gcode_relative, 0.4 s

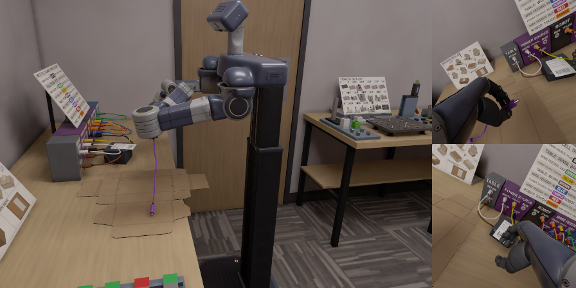R 381 -331 172, 2 21 -98, 100 -8 0, 29, tips 15 25 125, 24 69 125, 6 69 126, -10 40 66, -21 40 59. L 362 -96 216, 9 -19 -98, -99 -7 -8, 10, tips 15 -31 125, 23 -56 125, 6 -56 126, -11 -43 56, -22 -42 51. Base. Camera 381 1243 667, -21 -91 -35, -98 21 2

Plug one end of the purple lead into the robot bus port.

T1 G91 G1 X0.1 Y0.5 Z0.1 A0.0 B0.0 C0.0 S28.9
T2 G91 G1 X0.0 Y0.3 Z-0.4 A0.2 B0.2 C0.1 S0.0
